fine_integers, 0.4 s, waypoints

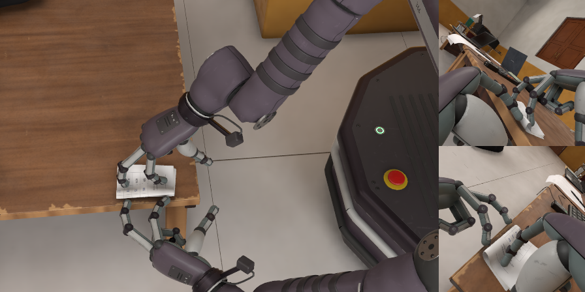R 665 45 310, 0 0 -100, 97 25 0, 108, tips 16 -37 131, 21 52 141, 4 120 141, -8 24 71, -22 27 64. L 663 106 300, 0 -100 -9, -97 2 -25, 109, tips 16 37 131, 21 -53 141, 4 -120 140, -8 -24 71, -21 -27 64. Camera 730 756 1400, -13 -57 -81, -99 13 6
66523,4511,31036,-19210,-24816,34,10795,1632,-3678,13137,2077,5214,14058,409,12019,14064,-836,2419,7069,-2159,2659,6369,66337,10564,30001,11369,-14652,13439,10856,1589,3714,13104,2072,-5273,14058,368,-12012,14015,-834,-2387,7141,-2084,-2664,6372

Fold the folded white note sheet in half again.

66446,1710,30509,-19197,-24754,118,10776,1617,-3756,13133,2085,5273,14090,420,12055,14095,-838,2358,7139,-2164,2665,6370,66289,14076,31513,11360,-14656,13440,10916,1646,3674,13174,2101,-5332,14084,459,-12003,14048,-835,-2349,7202,-2082,-2665,6363
